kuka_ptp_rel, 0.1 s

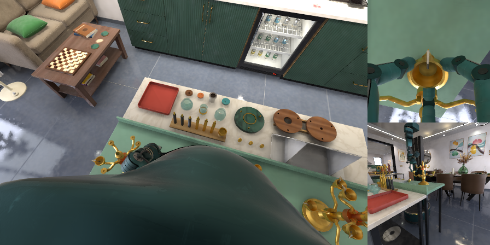R joints -69 -11 115 -40 -93 -105, 235 213 936, 1 3 -100, -98 20 -1, 40, tips 0 -29 152, 23 13 152, -25 14 152. Torso joints 844. Base. Camera 91 18 1719, 44 13 -89, 28 -96 0

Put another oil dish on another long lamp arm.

PTP_REL {A1 0.06, A2 -0.03, A3 -0.16, A4 0.02, A5 0.18, A6 0.07}
GRIP(25.1)
